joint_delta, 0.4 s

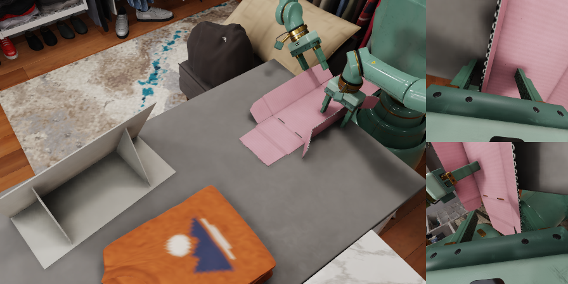R joints 84 80 -102 128 -71 46 5, 352 -175 64, -4 76 -65, 3 -64 -76, 77. L joints 97 7 -106 105 99 -92 134, 420 -13 15, 15 -1 -99, 8 -100 2, 72. Torso joints 256. Base. Camera 1216 447 925, -36 -51 -78, -82 57 0

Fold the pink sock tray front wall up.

R506501504505497505509499 L496491492488502496500501 B500500500
